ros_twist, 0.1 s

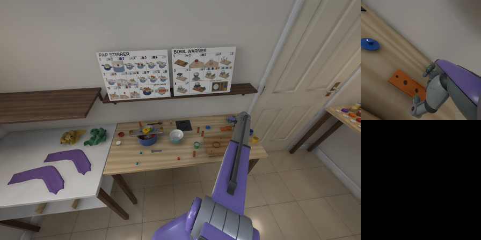R 597 -606 36, 0 0 -100, 94 -33 0, 31, tips 15 13 109, 15 82 109, 6 36 87, -9 31 78, -18 32 71. Base. Camera 30 133 893, 66 -31 -69, -43 -90 0

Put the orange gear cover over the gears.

twist: {linear: {x: 0.005, y: 0.005, z: -0.097}, angular: {x: 0.00, y: 0.00, z: 0.00}}
gripper: {position: 0.031}
thumb: {thumb_x: 0.000, thumb_y: 0.000, thumb_z: 0.000}
index: {index_x: 0.000, index_y: 0.000, index_z: 0.000}
middle: {middle_x: 0.000, middle_y: 0.000, middle_z: 0.000}
ring: {ring_x: 0.000, ring_y: 0.000, ring_z: 0.000}
little: {little_x: 0.000, little_y: 0.000, little_z: 0.000}
cmd_vel: {linear: {x: 0.000, y: 0.000}, angular: {z: 0.00}}
